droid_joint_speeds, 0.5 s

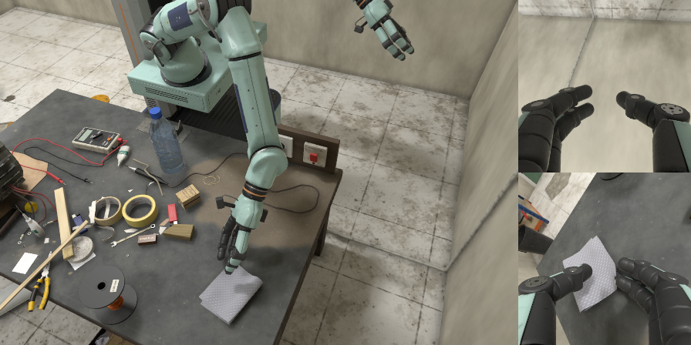R joints 10 47 -33 100 115 -39 107, 485 -699 451, -11 -67 -73, -54 66 -52, 36, tips 0 -30 177, 15 29 178, -15 29 178. L joints -50 41 -44 114 146 21 135, 737 52 673, 78 -24 -58, 8 96 -28, 34, tips 0 29 177, 15 -27 178, -15 -28 178. Torso joints 136. Camera 776 -1068 1305, -30 59 -75, 91 41 -4

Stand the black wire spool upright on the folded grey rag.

[0.13, -0.10, 0.20, 0.00, 0.12, -0.06, -0.62, 0.76, 0.000, 0.000, 0.000, 0.000, 0.000, 0.000, 0.000, 0.000, 0.000, 0.00, 0.00, 0.00, 0.00, 0.00, 0.00, 0.00, 0.78, 0.000, 0.000, 0.000, 0.000, 0.000, 0.000, 0.000, 0.000, 0.000, 0.000]
